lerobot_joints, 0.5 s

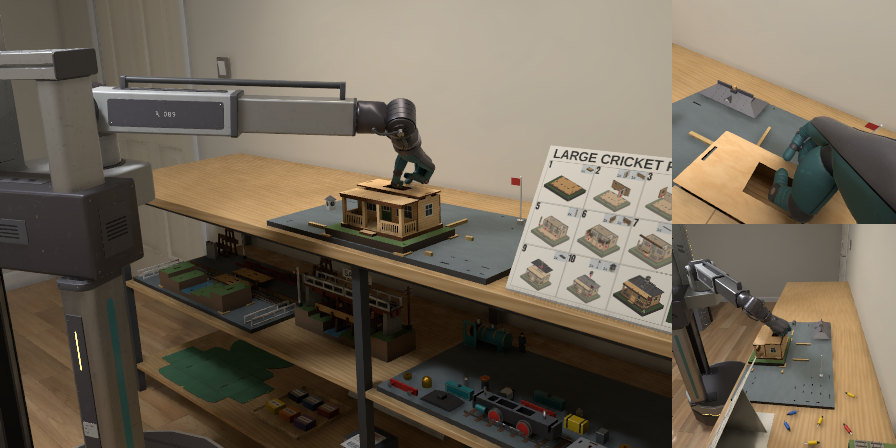R joints 68 86 235 38 -76 -44, 442 -618 123, 9 36 -93, 92 -38 -6, 0, tips 18 33 105, 19 61 105, 7 33 77, -9 29 70, -18 31 62. Torso joints 715. Base. Camera -1271 -1240 550, 87 41 -27, 41 -91 -5
{"j1.pos": 67.9, "j2.pos": 85.6, "j3.pos": 235.0, "j4.pos": 38.2, "j5.pos": -76.3, "j6.pos": -44.1, "grip.pos": 0, "thumb_x.pos": 17.6, "thumb_y.pos": 33.0, "thumb_z.pos": 104.9, "index_x.pos": 18.8, "index_y.pos": 60.7, "index_z.pos": 104.7, "middle_x.pos": 6.7, "middle_y.pos": 33.1, "middle_z.pos": 77.0, "ring_x.pos": -8.5, "ring_y.pos": 29.3, "ring_z.pos": 69.8, "little_x.pos": -17.8, "little_y.pos": 31.1, "little_z.pos": 62.4, "t1.pos": 715.0, "forward.pos": 0.0, "left.pos": 0.0, "turn_left.pos": 0.0}

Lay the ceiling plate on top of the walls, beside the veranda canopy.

{"j1.pos": 67.8, "j2.pos": 85.1, "j3.pos": 235.1, "j4.pos": 38.0, "j5.pos": -75.6, "j6.pos": -44.5, "grip.pos": 0, "thumb_x.pos": 17.9, "thumb_y.pos": 35.0, "thumb_z.pos": 102.9, "index_x.pos": 19.4, "index_y.pos": 56.2, "index_z.pos": 102.2, "middle_x.pos": 6.7, "middle_y.pos": 33.2, "middle_z.pos": 76.7, "ring_x.pos": -8.0, "ring_y.pos": 29.2, "ring_z.pos": 67.8, "little_x.pos": -17.0, "little_y.pos": 31.5, "little_z.pos": 63.3, "t1.pos": 715.0, "forward.pos": 0.0, "left.pos": 0.2, "turn_left.pos": 0.0}
